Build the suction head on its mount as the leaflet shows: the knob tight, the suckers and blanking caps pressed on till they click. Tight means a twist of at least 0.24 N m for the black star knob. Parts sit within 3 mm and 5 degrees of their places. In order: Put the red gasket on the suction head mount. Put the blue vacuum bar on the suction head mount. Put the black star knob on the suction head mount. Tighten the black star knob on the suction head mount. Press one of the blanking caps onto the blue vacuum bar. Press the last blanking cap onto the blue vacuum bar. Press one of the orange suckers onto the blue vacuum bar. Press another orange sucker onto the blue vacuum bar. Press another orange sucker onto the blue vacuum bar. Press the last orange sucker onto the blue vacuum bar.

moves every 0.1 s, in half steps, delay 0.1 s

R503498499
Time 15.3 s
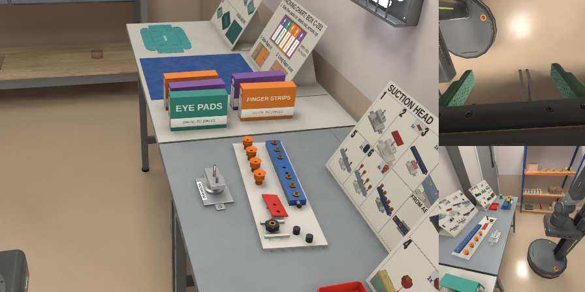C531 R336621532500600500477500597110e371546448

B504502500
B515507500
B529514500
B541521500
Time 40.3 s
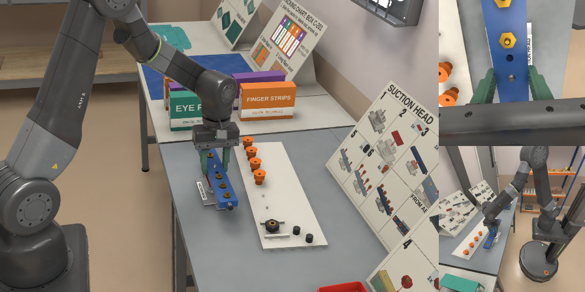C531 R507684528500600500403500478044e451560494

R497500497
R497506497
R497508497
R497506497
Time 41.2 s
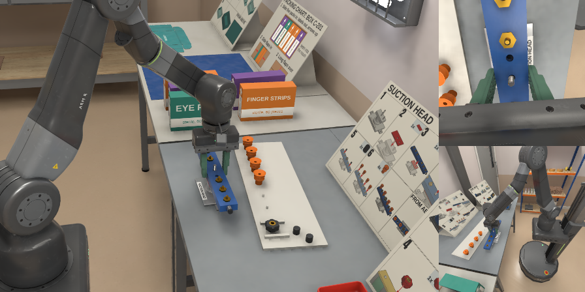C531 R507687528500600500403500478044e452561495

hold
R498500499
hold
hold
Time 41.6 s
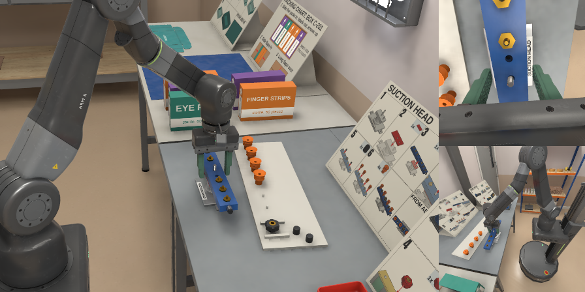C531 R507687527500600500403500478058e452561495

R499498497
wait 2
R499482497
R500466496500500500492
R508450486500498500500
R523448473500494500500
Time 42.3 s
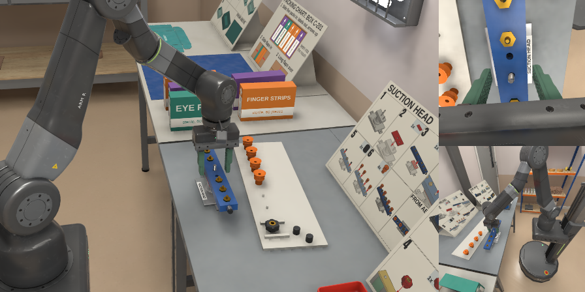C531 R507684527500600500403500477058e451559494

R541462450500488500500
R556486430500484500500
R566498422500482500500
R567500420500482500500
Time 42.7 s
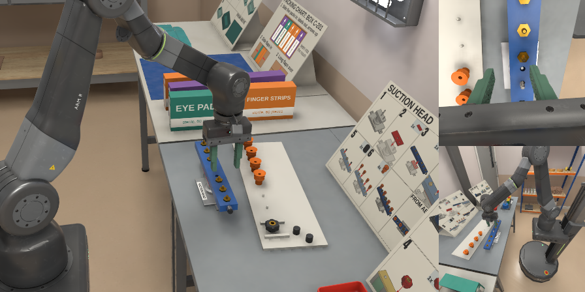C531 R515676518500600500405500470050e452558487

R567498420500482500500
R566498422500482500500
R565500423499482497500
R560506426499482497500
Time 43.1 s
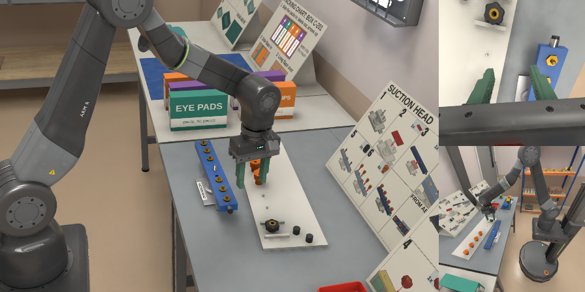C531 R531676501499600501410500457050e461560481

R545522441500486500500
R531542459500492500500
R517548481499496497500
R505544493
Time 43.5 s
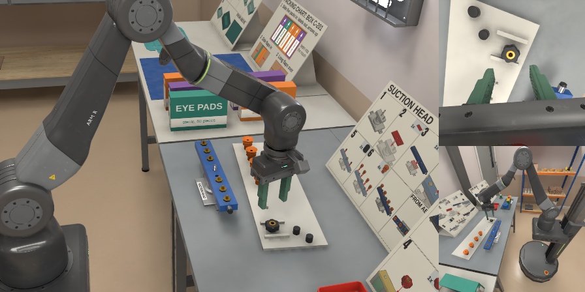C531 R542683488499600501415500448050e472566478

R496534498
R496524498500500500500
R498512499
hold
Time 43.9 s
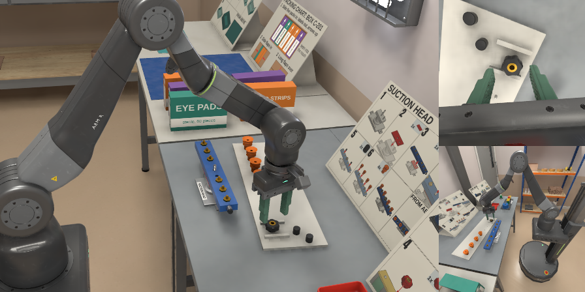C531 R542689488500600500415500447050e474568479

hold
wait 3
R497498501
hold
hold
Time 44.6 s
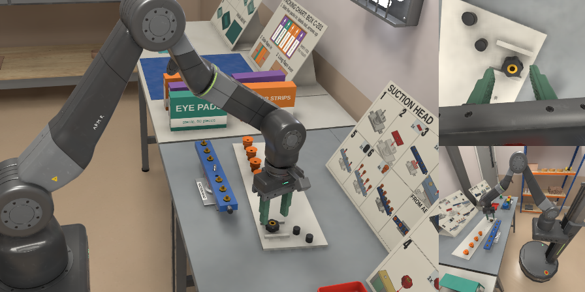C531 R542690488500600500415500447050e475568479

R498500499
hold
R498502499
R496510498
R496520500
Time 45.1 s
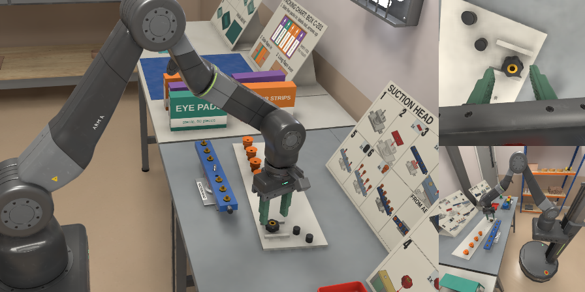C531 R542690488500600500415500447050e475568479

R496522500
R497520501
R498516499
R498512499
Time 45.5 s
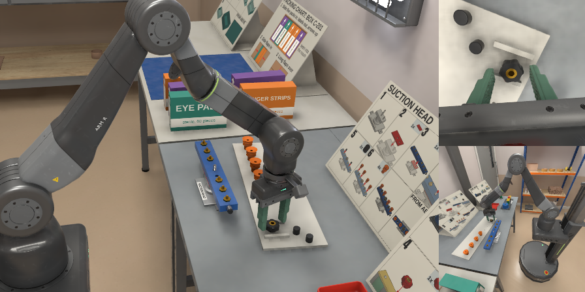C531 R542696488500600500415500447050e477571480

hold
hold
R498498499500500500460
R498498499500500500460
R498498499500500500460
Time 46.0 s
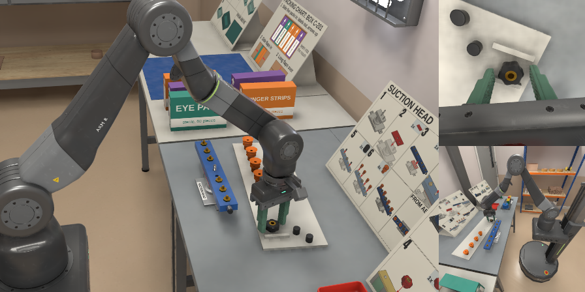C531 R542696488500600500415500447050e478571480

hold
R498498499500500500460
R498500499500500500470
R498498499
R500490500
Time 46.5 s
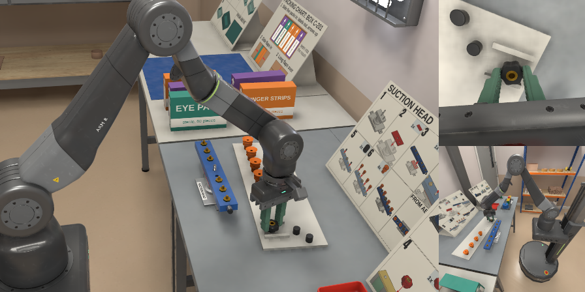C531 R542696488500600500415500447030e478571480

R500480500
R498472499
R498470499
R498476499
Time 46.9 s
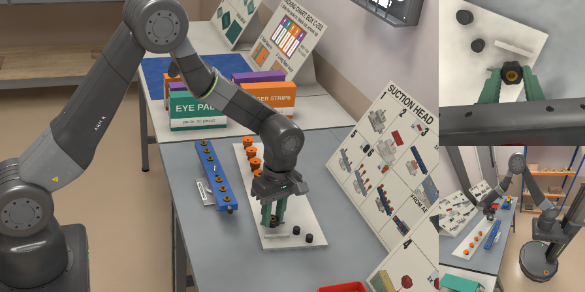C531 R542691488500600500415500447030e475569479

R498484499
R498492499
hold
hold
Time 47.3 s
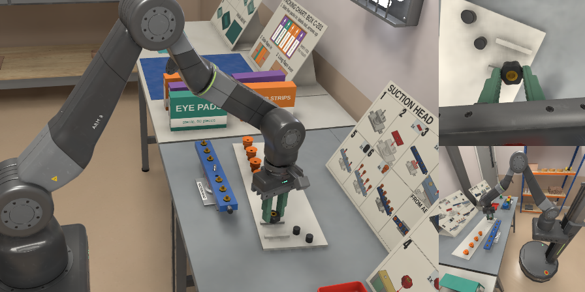C531 R542689488500600500415500447030e474568479

R499484497
R496466500
R484452513500492500500
R472448529500482500500
R459460546500474500500
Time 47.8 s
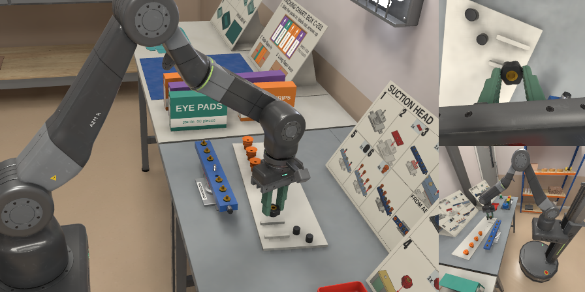C531 R540682490500600500417500444030e468563478

R450476557500468500500
R446484562500464500500
R446486562500464500500
R446486562502464501500
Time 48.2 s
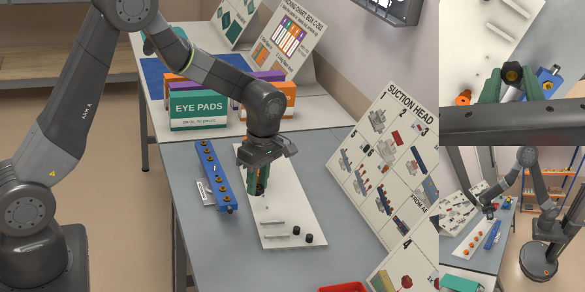C531 R531677501500600500431500428030e461560481

R446486562502464501500
R446486562500466500500
R446486560500466500500
R450486557502466501500
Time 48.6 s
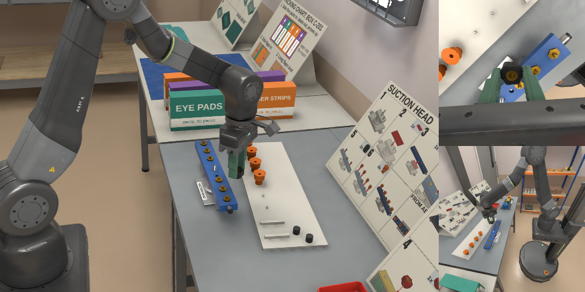C531 R519675514500600500452500412030e453557485

R452488551502470501500
R460496542500476500500
R471504531500482500500
R484510517502490501500
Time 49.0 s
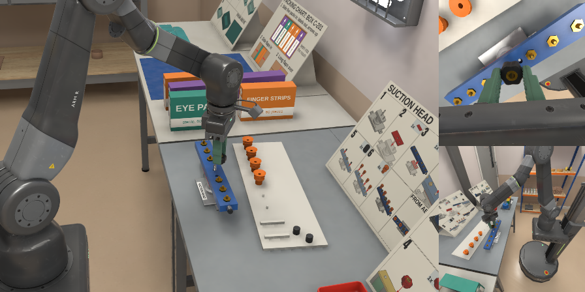C531 R508673526500600500475500403030e446556489

R494514504502496501500
R498510499
hold
hold
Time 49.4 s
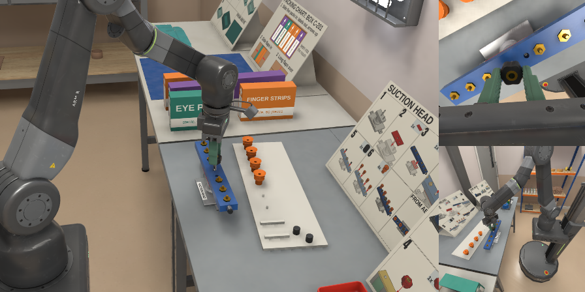C531 R507675528500600500478500402030e447557490

hold
R497500497
R497502497
R499504497
R499504497
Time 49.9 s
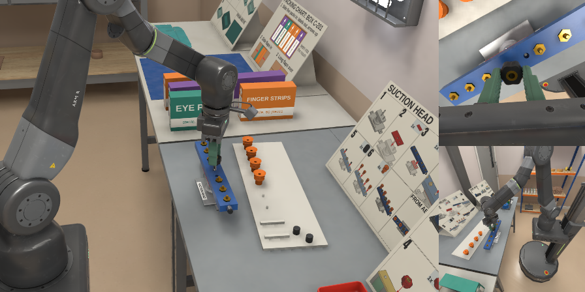C531 R507676527500600500478500402030e447557490

R499504497
R498504499
R498506499
R498508499
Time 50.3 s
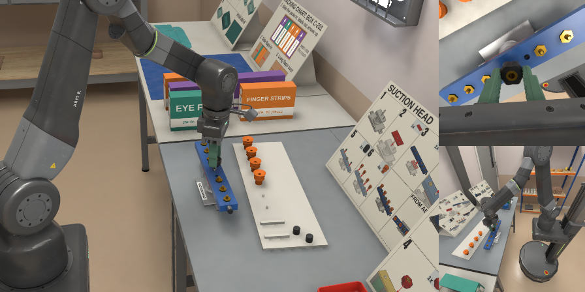C531 R507677528500600500478500402030e448557491

R499508497
R499506497
R499504497
R499504497
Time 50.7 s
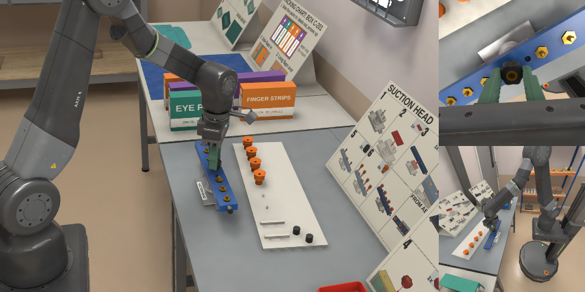C531 R507679528500600500478500402030e449558492

R497504497
R497502497
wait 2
R497502497500546500500
R497502497500592500500
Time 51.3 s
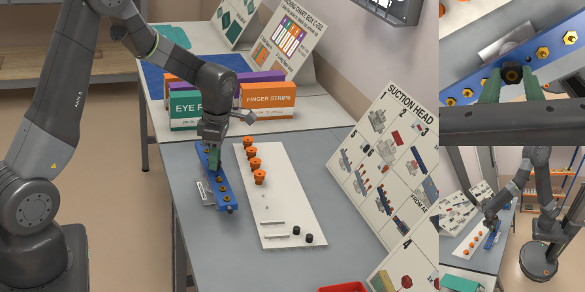C531 R507679528500600501478501402030e449558492

R497502497500610500500
R497502497500612500500
R497502497499614502500
R495502496499614502500
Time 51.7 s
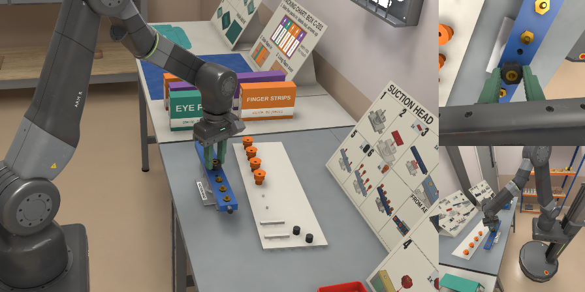C531 R507679528500600500413501451030e449558492

R495502496500614500500
R495502496499614502500
R495502496499612502500
R495502496500612500500
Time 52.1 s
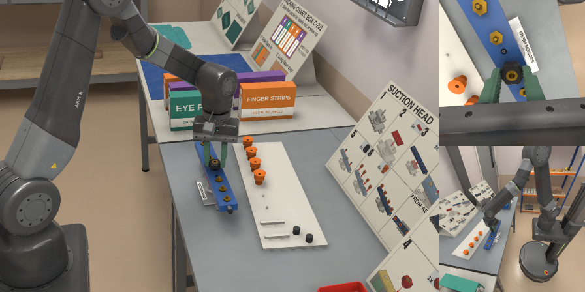C531 R507679528501600500403501522030e449558492

R495502496500614500500
R495502496500614500500
R495502496502612501500
R495502496502612501500
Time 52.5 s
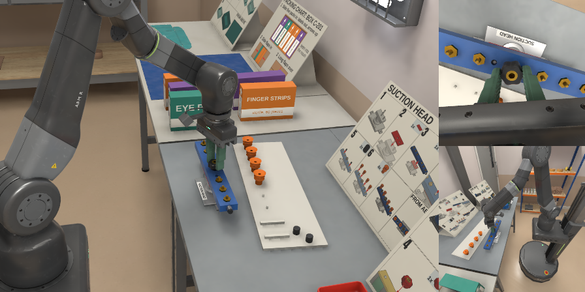C531 R507680528500600500460501592030e449558492

R495502496500614500500
R494502498500614500500
R494502498502614501500
R494502498500612500500
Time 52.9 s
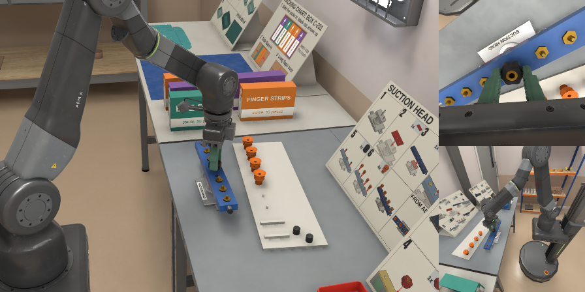C531 R508680528500600499541501591030e449558492

R494502498500612500500
R494502498500614500500
R494500498500614500500
R494500498500606500500
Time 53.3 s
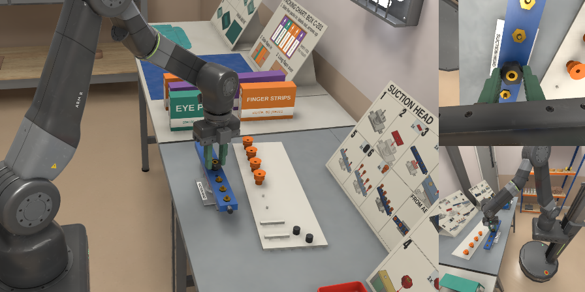C531 R507680527500600500595501531030e449558492

R496500498500566500500
R496500498500526500500
hold
hold
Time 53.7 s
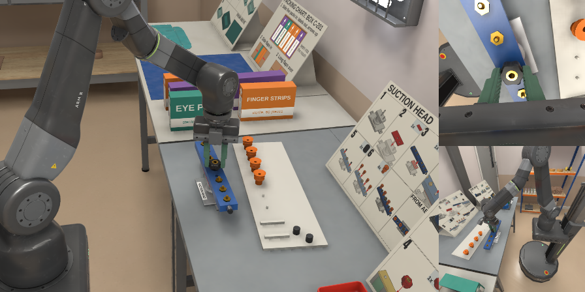C531 R507680527499600500600501492030e449558492

R496500498500500500516
hold
hold
hold
R498500499
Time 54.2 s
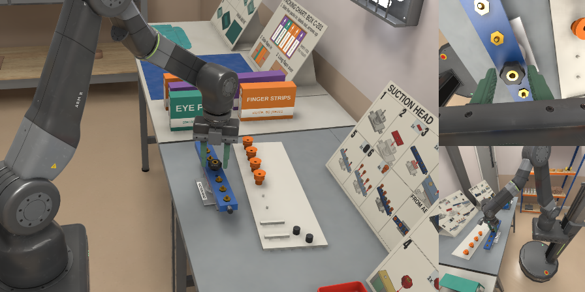C531 R507680527499600500600501491046e449558492

R498506499
R499510497501492498500
R499506497500456500500
R499500497500416500500
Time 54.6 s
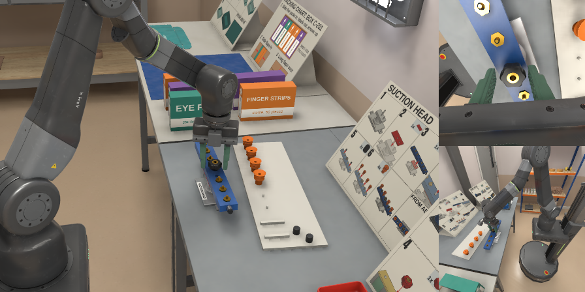C531 R507681527500600500600500498046e450559493

R500498500500396500500
R498498499500392500500
R499498497500392500500
R499498497500392500500
